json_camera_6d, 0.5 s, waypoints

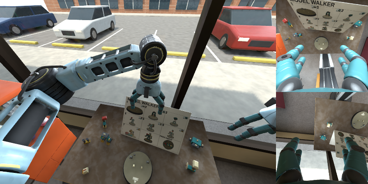R 397 142 343, 0 75 67, -99 -7 8, 112, tips 19 -66 131, 19 66 131, -19 66 131, -19 -66 131. L 36 55 419, 0 74 67, 97 16 -18, 92, tips 19 54 131, 19 -55 131, -19 -55 131, -19 55 131. Base. Head 6 42. Camera 1599, 0 -74 -67
{"right": {"position": [0.397, 0.142, 0.343], "rotation": [-0.102, 0.663, -0.741, -0.995, -0.069, 0.076], "gripper": 0.112, "thumb": [0.019, -0.066, 0.131], "index": [0.019, 0.066, 0.131], "middle": [-0.019, 0.066, 0.131], "ring": [-0.019, -0.066, 0.131]}, "left": {"position": [0.036, 0.055, 0.419], "rotation": [0.243, -0.650, 0.720, 0.970, 0.164, -0.179], "gripper": 0.092, "thumb": [0.019, 0.054, 0.131], "index": [0.019, -0.055, 0.131], "middle": [-0.019, -0.055, 0.131], "ring": [-0.019, 0.055, 0.131]}, "base": [0.000, 0.000, 0.000], "head": [0.102, 0.730]}

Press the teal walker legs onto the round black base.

{"right": {"position": [0.396, 0.142, 0.343], "rotation": [-0.103, 0.664, -0.741, -0.995, -0.068, 0.077], "gripper": 0.112, "thumb": [0.019, -0.066, 0.131], "index": [0.019, 0.066, 0.131], "middle": [-0.019, 0.066, 0.131], "ring": [-0.019, -0.066, 0.131]}, "left": {"position": [-0.062, 0.128, 0.508], "rotation": [0.758, -0.436, 0.485, 0.652, 0.506, -0.564], "gripper": 0.055, "thumb": [0.019, 0.036, 0.131], "index": [0.019, -0.035, 0.131], "middle": [-0.019, -0.035, 0.131], "ring": [-0.019, 0.035, 0.131]}, "base": [0.000, 0.000, 0.000], "head": [0.102, 0.730]}
